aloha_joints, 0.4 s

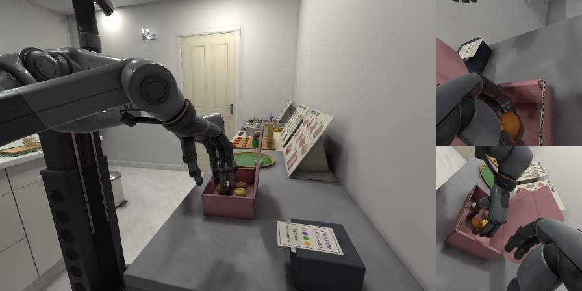R joints 13 65 -9 124 86 -65 -38, 517 -218 196, 23 4 -97, 29 95 10, 62, tips 16 7 124, 27 86 125, 6 86 125, -16 86 121. L joints 29 23 -49 107 31 -72 13, 505 -43 62, -4 5 -100, -64 77 7, 35, tips 17 -19 123, 26 -70 124, 6 -72 125, -13 -42 57. Torso joints 738. Base. Camera 638 -622 362, -23 94 -25, 97 23 -2
[0.504, 0.396, -0.857, 1.865, 0.540, -1.258, 0.220, 0.37, 0.017, -0.019, 0.123, 0.026, -0.070, 0.124, 0.006, -0.072, 0.125, -0.013, -0.042, 0.057, 0.224, 1.132, -0.166, 2.172, 1.509, -1.126, -0.659, 0.65, 0.016, 0.007, 0.124, 0.027, 0.086, 0.125, 0.006, 0.086, 0.125, -0.016, 0.086, 0.121, 0.738, 0.000, 0.000, 0.000]

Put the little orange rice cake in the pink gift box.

[0.472, 0.386, -0.891, 1.793, 0.507, -1.169, 0.200, 0.21, 0.017, -0.025, 0.123, 0.026, -0.068, 0.124, 0.006, -0.069, 0.125, -0.013, -0.043, 0.057, 0.224, 1.132, -0.166, 2.172, 1.508, -1.126, -0.658, 0.65, 0.017, 0.008, 0.124, 0.027, 0.086, 0.125, 0.006, 0.085, 0.125, -0.016, 0.086, 0.121, 0.739, 0.000, 0.000, 0.000]
